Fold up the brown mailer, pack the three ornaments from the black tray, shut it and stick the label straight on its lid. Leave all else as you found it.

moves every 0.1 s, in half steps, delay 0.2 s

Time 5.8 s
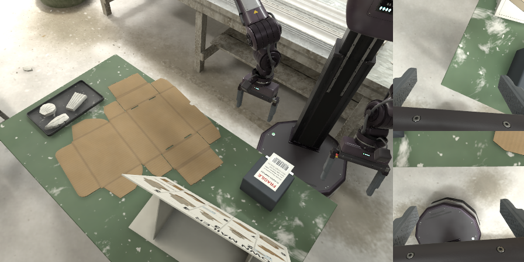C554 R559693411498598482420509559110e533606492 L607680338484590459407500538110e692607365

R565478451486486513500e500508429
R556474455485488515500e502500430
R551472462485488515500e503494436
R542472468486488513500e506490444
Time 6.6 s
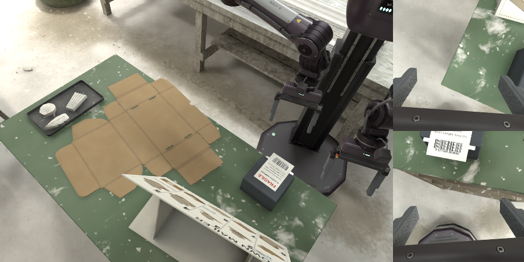C554 R582684392485591461409503541110e534607465 L607680338484590459407500538110e692607365

R511490492494496506500e506492481
R506494497
R504496500
hold
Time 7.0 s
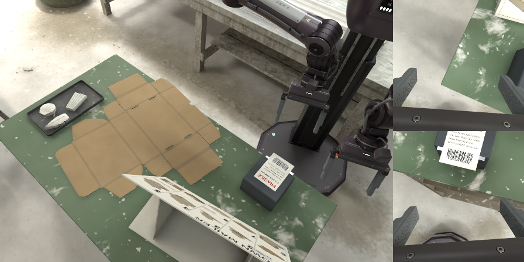C554 R584681389482588456407500538110e535605459 L607679338484590459407500538110e692607365

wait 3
L504498502
R505498503
hold
R505498503
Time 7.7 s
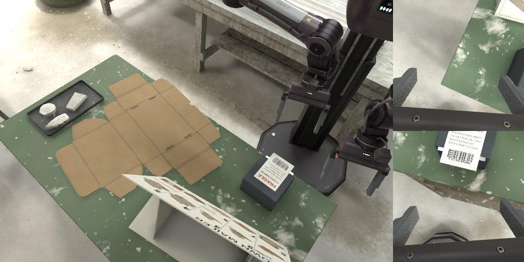C554 R584681389482588456407500538110e535605458 L607680338484590459407500538110e692607365

R504498502
hold
B500499499
B502495495
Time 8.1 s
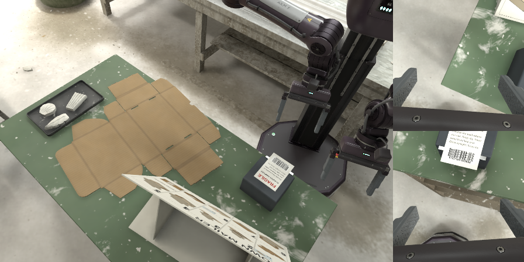C554 R585681390482588456407500538110e535605458 L607680338484590459407500538110e692607365

B504486486
B507476477
B509467468
B511460460
